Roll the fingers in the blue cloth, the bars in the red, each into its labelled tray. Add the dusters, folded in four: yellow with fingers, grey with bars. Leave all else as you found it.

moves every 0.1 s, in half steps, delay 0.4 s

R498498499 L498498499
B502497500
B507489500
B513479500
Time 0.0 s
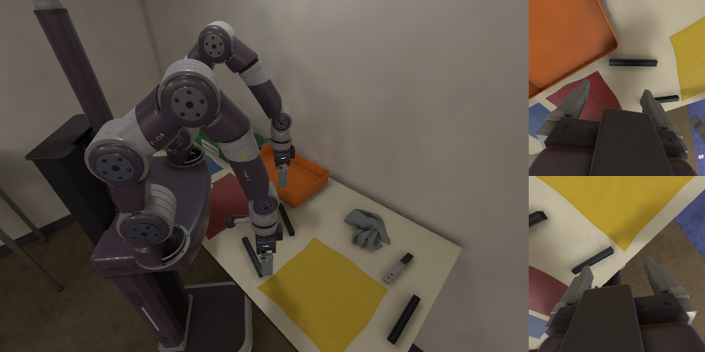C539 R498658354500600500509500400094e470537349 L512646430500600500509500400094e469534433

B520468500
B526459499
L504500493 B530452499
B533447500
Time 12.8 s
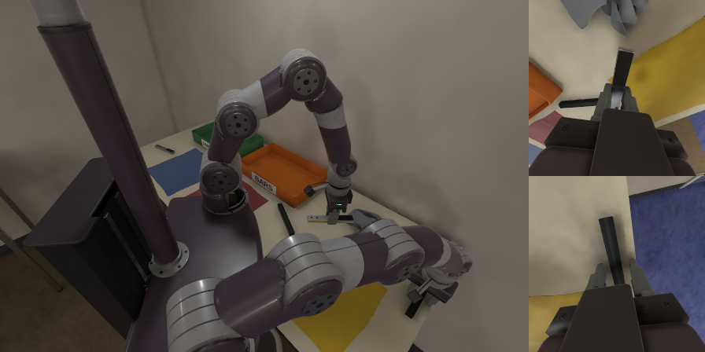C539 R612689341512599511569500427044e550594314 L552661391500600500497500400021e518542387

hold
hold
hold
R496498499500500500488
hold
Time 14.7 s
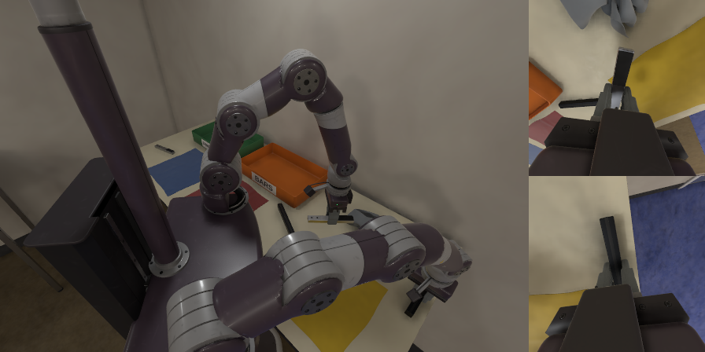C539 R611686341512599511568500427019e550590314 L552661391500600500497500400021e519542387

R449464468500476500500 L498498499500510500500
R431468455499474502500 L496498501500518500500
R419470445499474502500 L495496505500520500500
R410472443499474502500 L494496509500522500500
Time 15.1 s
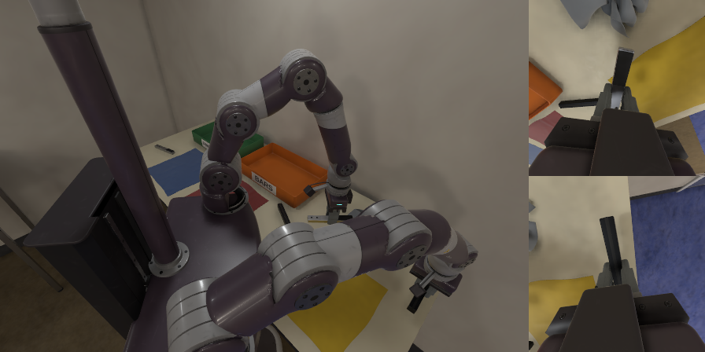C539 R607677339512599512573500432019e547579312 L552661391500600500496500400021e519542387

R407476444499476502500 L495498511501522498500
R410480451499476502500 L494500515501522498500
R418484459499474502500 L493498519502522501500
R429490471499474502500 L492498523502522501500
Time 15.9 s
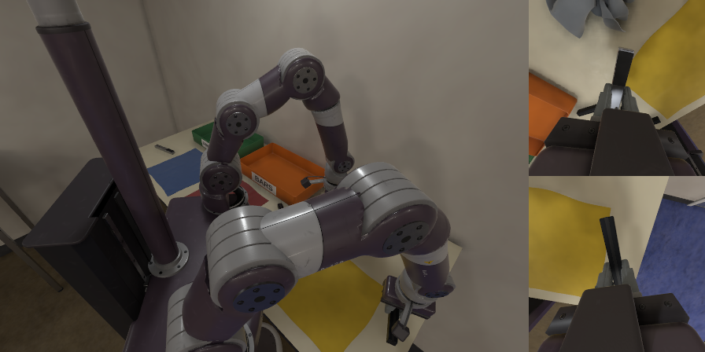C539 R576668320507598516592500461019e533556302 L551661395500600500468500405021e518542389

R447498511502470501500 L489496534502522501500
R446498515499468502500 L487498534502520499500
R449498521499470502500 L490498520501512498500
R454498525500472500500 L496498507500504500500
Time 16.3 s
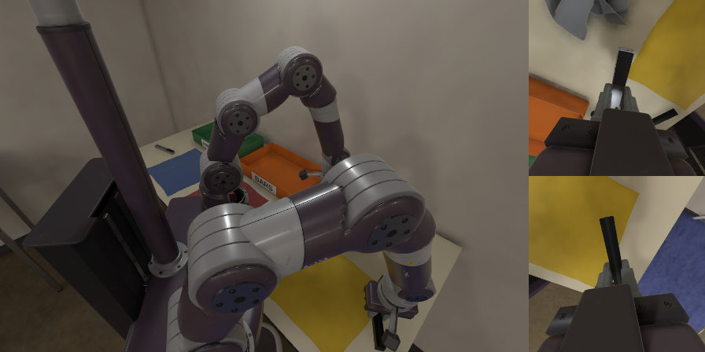C539 R565667319503599516598500481019e528552301 L549661401500600499453499412021e517542393

R471496517502482501500
hold
R498498499
hold
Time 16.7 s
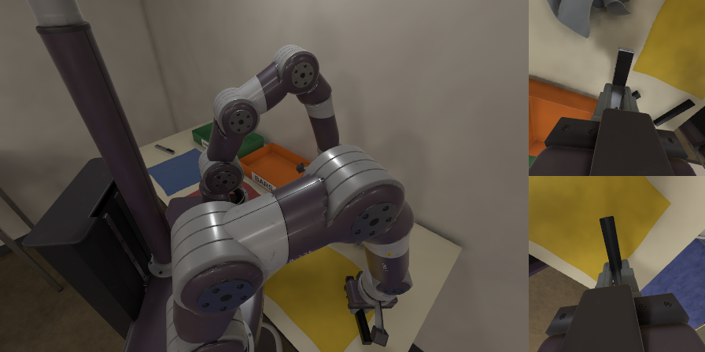C539 R555667323499599516600500503019e524550302 L547661407500600499443500418021e516542397

hold
hold
L496496499
L497496497
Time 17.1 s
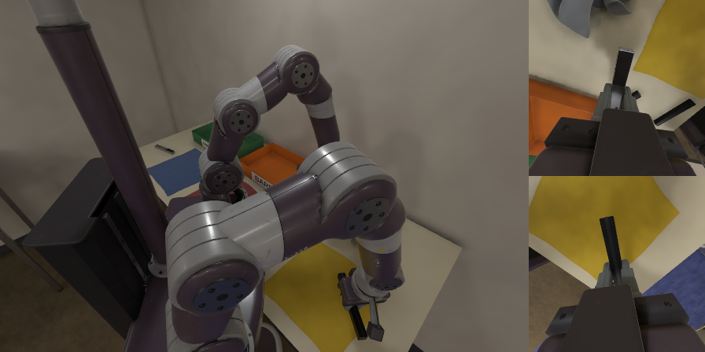C539 R552667325498599517600500509019e522549303 L548661407500600500443500418021e516542397

hold
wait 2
B499502502
B494507509
B487514519
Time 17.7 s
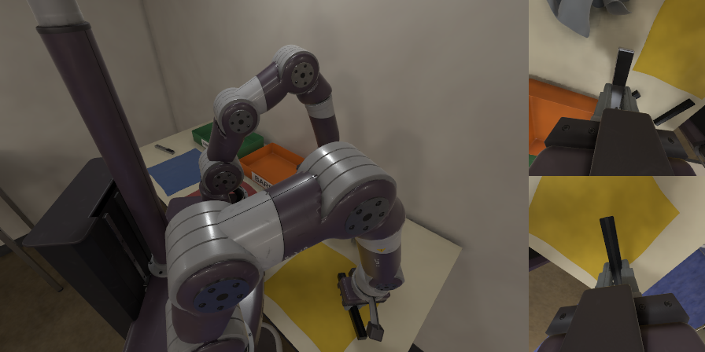C539 R552667325498599517600500509019e522550304 L547661407500600500443500418021e516542397

B480522529
B473529538
B467535547
B462540554
B458544560
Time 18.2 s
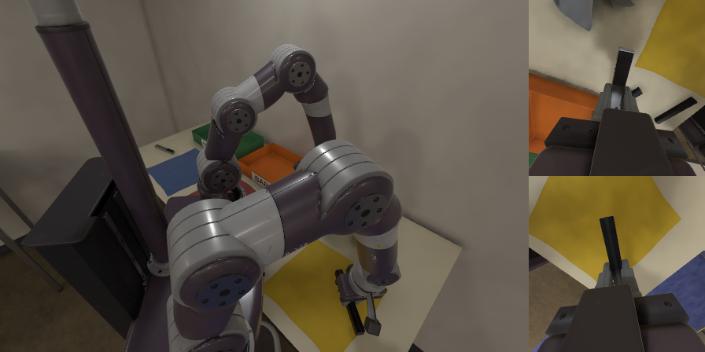C539 R551668329497598517599501511019e520549308 L543661411499600500445500416021e511542401

B453548566
B452549568
B450550570
B450550570
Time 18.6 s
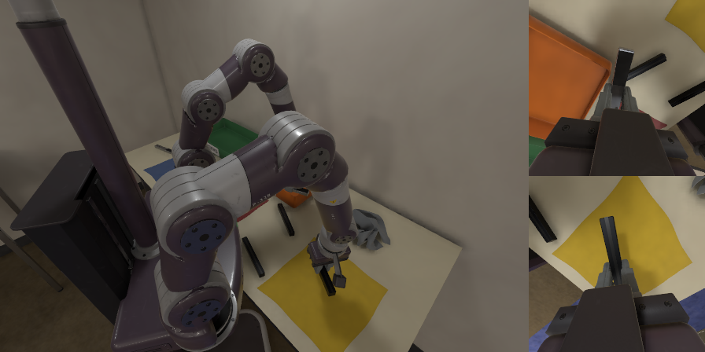C539 R535667354496599516597500524019e508549328 L517661434500600500457500410021e488542419

B451550569
B454547565
B458544560
B463539552
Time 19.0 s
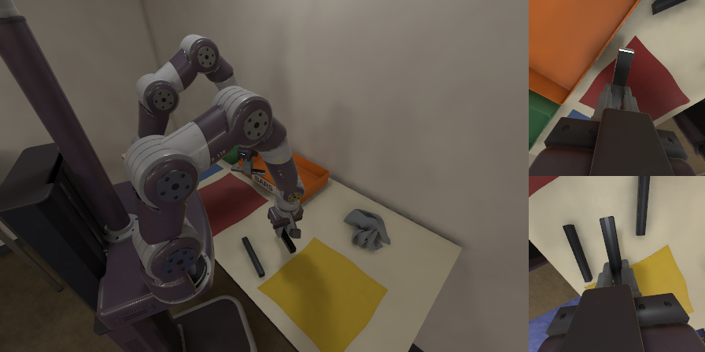C539 R503667391492599515589500545019e479549362 L468661465500600499478499403021e437542446

B468535546
B474528538
B481520528
B488513518
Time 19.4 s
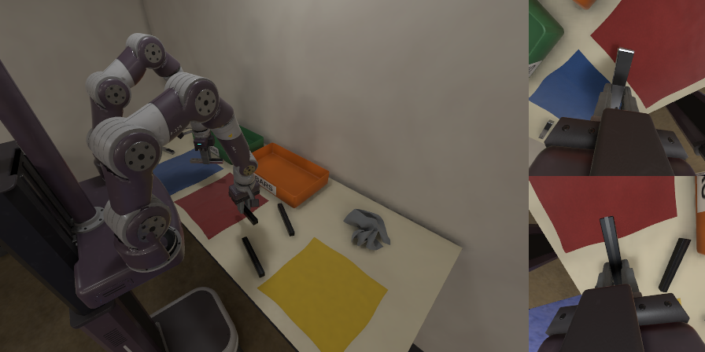C539 R474667412490599513581500559019e460549378 L428661480500600499494499400021e407542455

hold
hold
hold
B500500500
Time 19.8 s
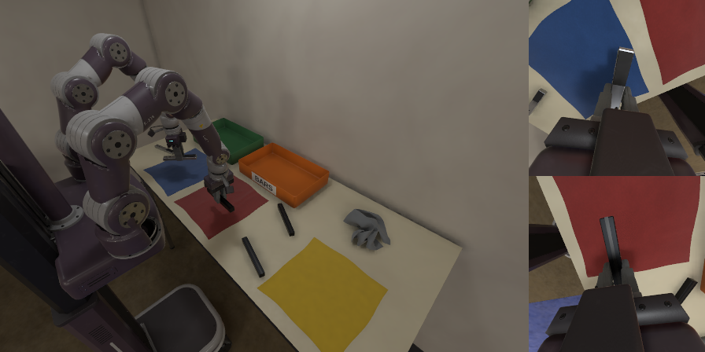C539 R452667425489599512574500568019e442550389 L398661486501600500505500400021e381542459

hold
hold
hold
hold
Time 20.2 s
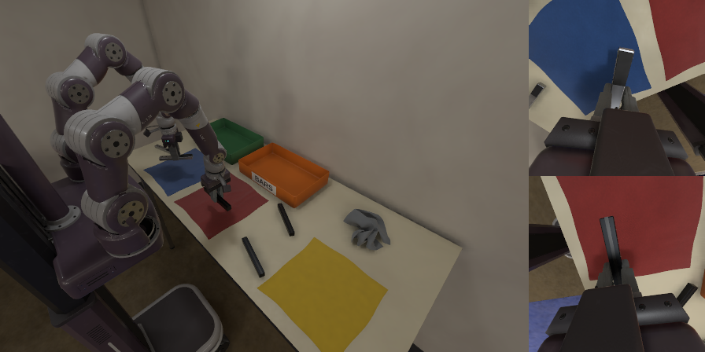C539 R451667426488599512573501568019e440550390 L397661487500600500506500400021e378542459

R487512511
R469522523
R462528527
R467528524
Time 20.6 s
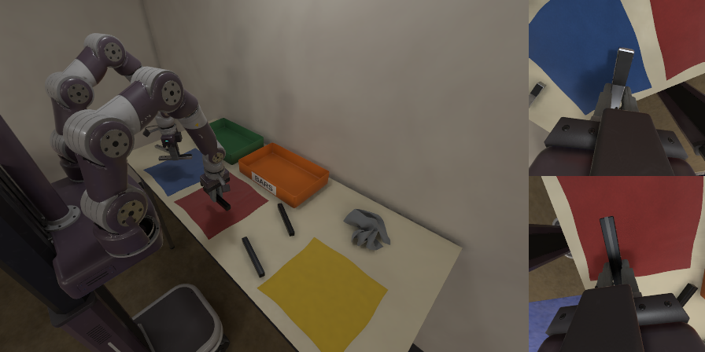C539 R450667426488599512573500569019e440549390 L395661487500600500507500400021e377542459

R471528521
R476528518502498501500
R480530513
R482530512
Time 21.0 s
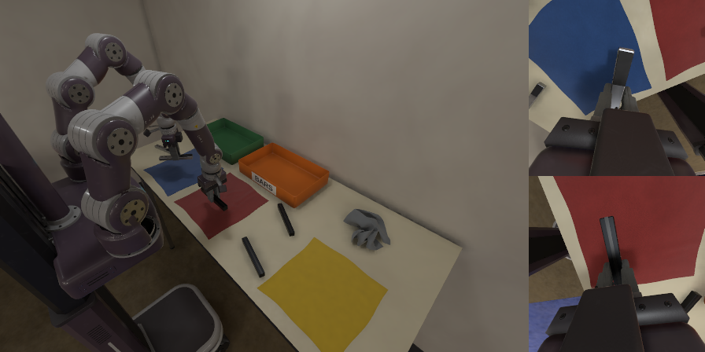C539 R445672430488599512573501569019e437554396 L396661487500600500507500400021e377542459

R487528509
R490528506
R493530504
R495528505
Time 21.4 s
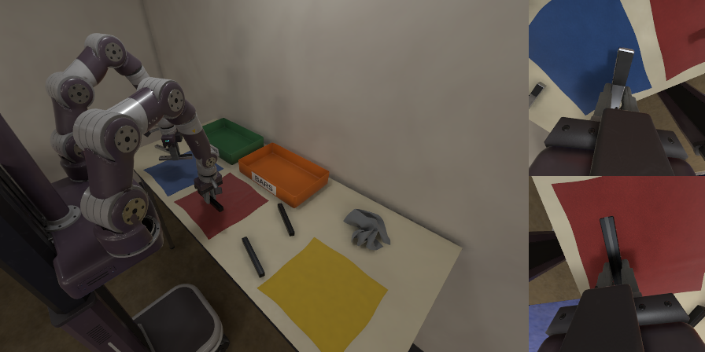C539 R440679434488599512572501569019e436560400 L396661487500600500507500400021e377542459

R498518501
hold
hold
R499496496
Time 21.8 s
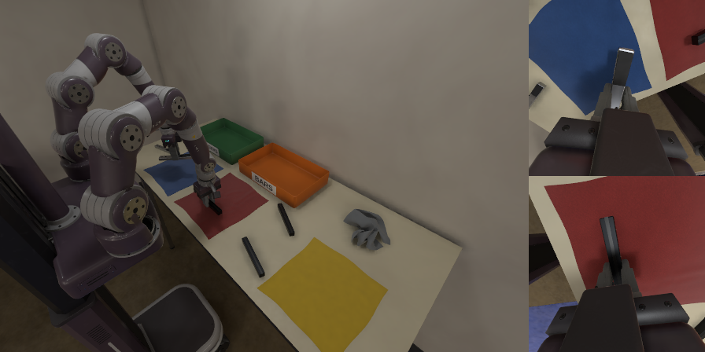C539 R438685436488599512572500569019e435564403 L396661487500600500507500400021e377542459

hold
R499498498
R499504498
R499508498
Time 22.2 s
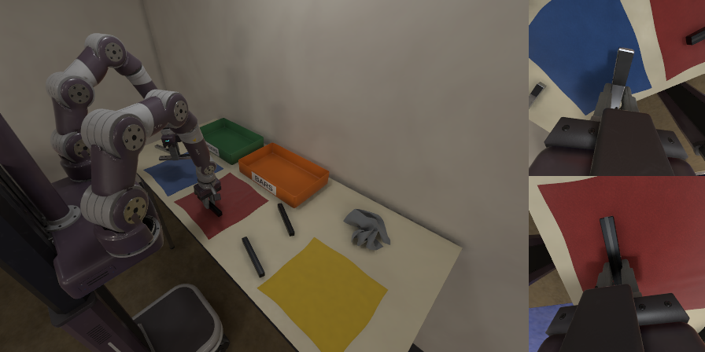C539 R438687436488599512572500569019e435566403 L396661487500600500507500400021e377542459

R497508497
R497504495500500500505
hold
R501500498500500500514
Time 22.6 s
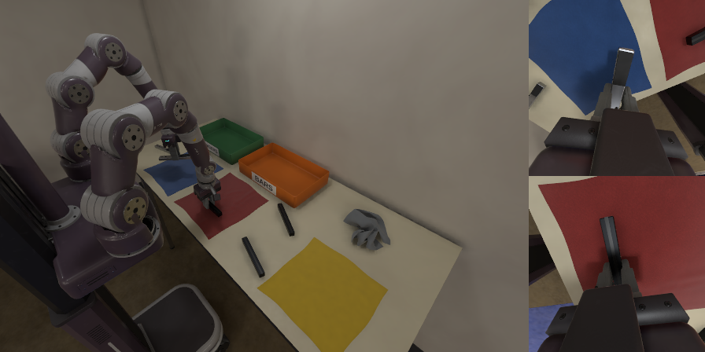C539 R438687436488599512572500569019e435567404 L396661487500600500507500400021e377542459

R501498498500500500511
hold
R499498498
hold
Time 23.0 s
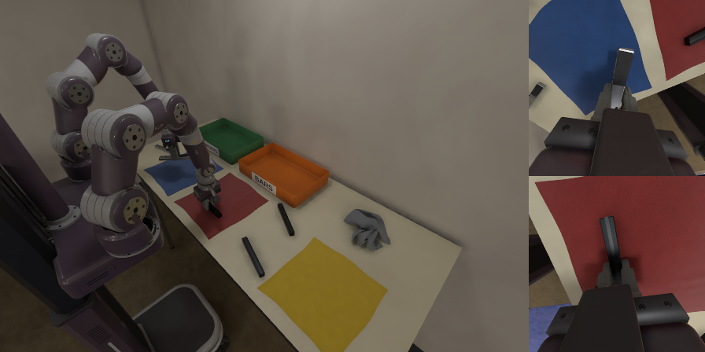C539 R437689436488599512572500569019e435568404 L396661487500600500507500400021e377542459

hold
hold
hold
hold
R501480498
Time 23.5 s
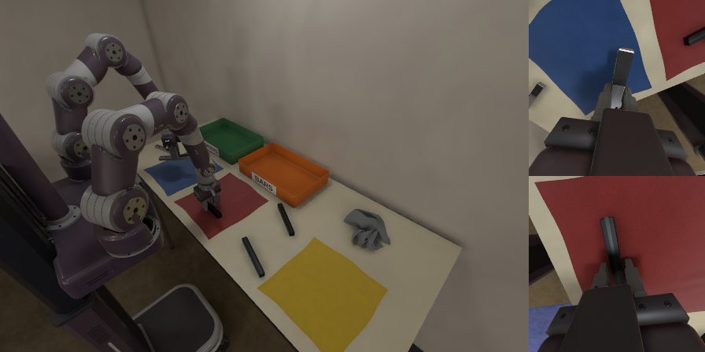C539 R437689436488599512572500569030e435568404 L396661487500600500507500400021e377542459

R501464498
R501460496
R502464492500500500505
R508470486499504498500
R514476477497506497500
R524478463497508497500
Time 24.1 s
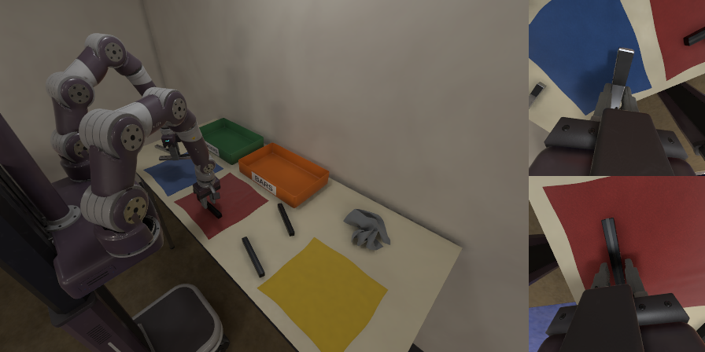C539 R437684436488599512572500569030e435565403 L396661487500600500507500400021e377542459

R534480451497508497500
R543482439497508497500
R549486432495508497503
R555488428495508497500
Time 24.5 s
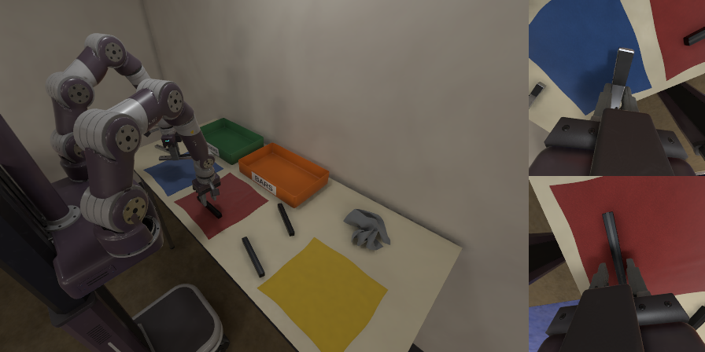C539 R440678433490599511574500567035e435559400 L396661487500600500507500400021e377542459

R558488424495508497500
R555492428495508497500
R552496431495508495500
R550500431495508495500
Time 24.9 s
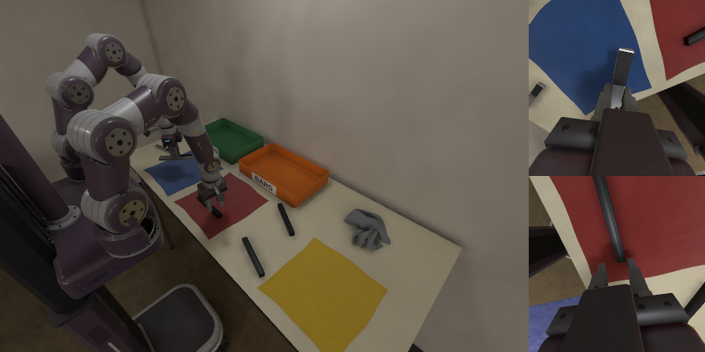C539 R451675419493599509578500562038e441553391 L396661487500600500507500400021e377542459

R550504431495508497503
R555510426495510497500
R558514424495510497500
R558516424493508496500e551510470 Le498500499
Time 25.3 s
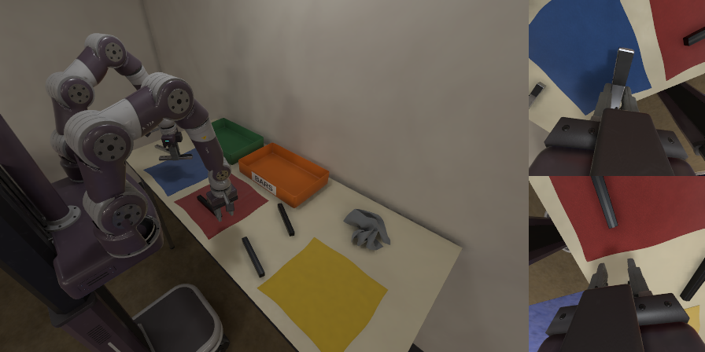C539 R461673406495600508582500558038e446551384 L396661487500600500507500400021e377542459

R557516426493508496500e551512470
R551518433495508497500
R545516440495510497503
R533512455495510497500
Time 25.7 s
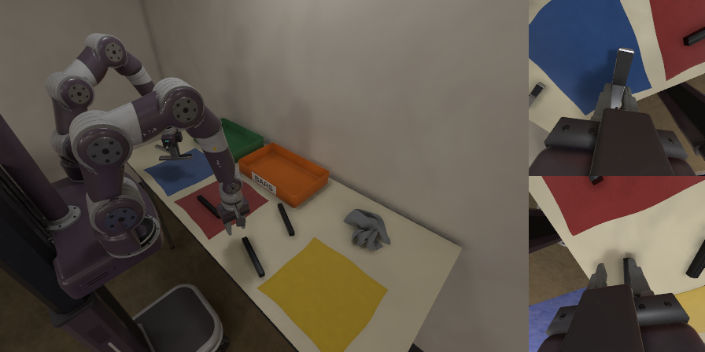C539 R472675392497600505585500552041e454552377 L396661487500600500507500400021e377542459

R523508469495508495500
hold
R502500494
hold
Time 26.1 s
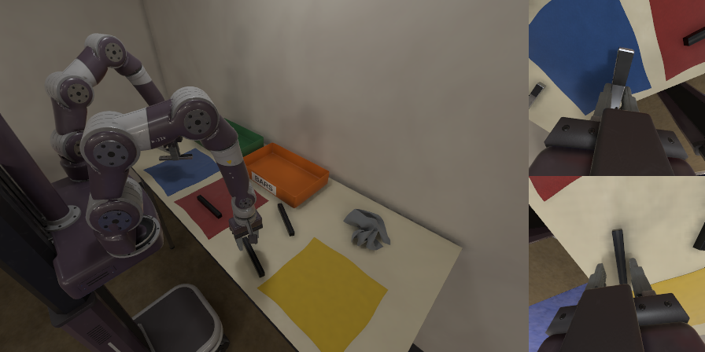C539 R483679379498600502588501547044e463555370 L396661487500600500507500400021e377542459

hold
hold
hold
hold
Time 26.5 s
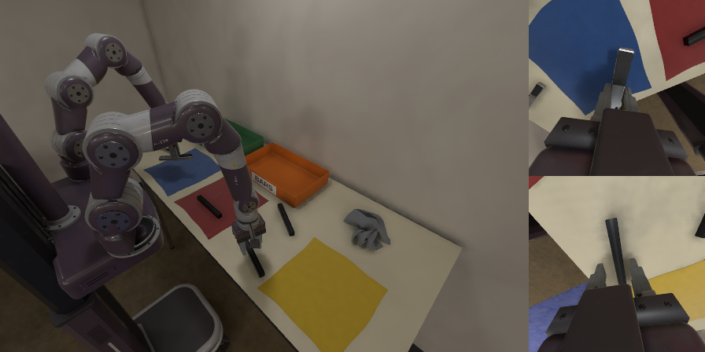C539 R485680376500600500590500544044e465556368 L396661487500600500507500400021e377542459

hold
R499512496500502500503
R502522492500504500497
R502524492
R502522492500502500500
R500520494500502500500
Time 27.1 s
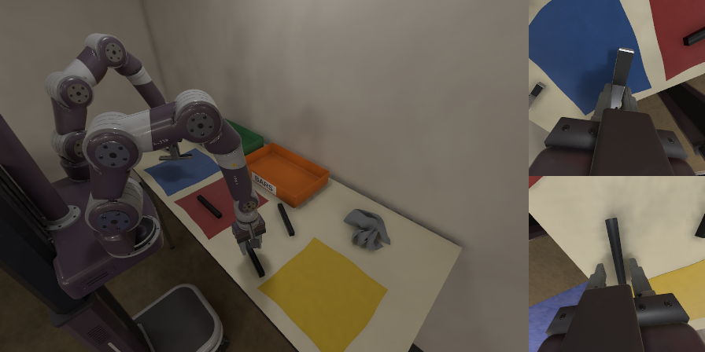C539 R485680376500600500590500545044e465556368 L396661487500600500507500400021e377542459

R497518495500502500500
R499514498
R498514499500502500503
R498510499
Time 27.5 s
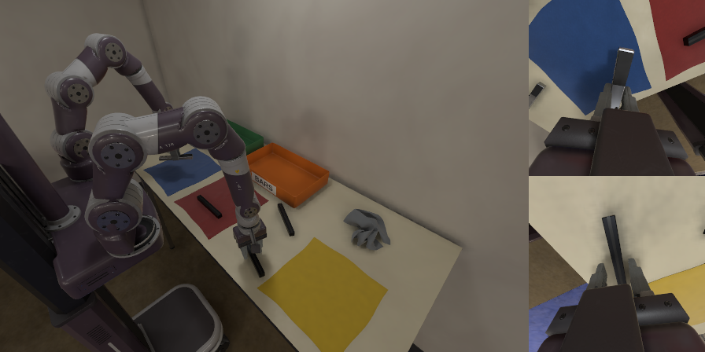C539 R486685375500600500590500543041e468560368 L396661487500600500507500400021e377542459

R499506498501500498496
R501502498
hold
hold
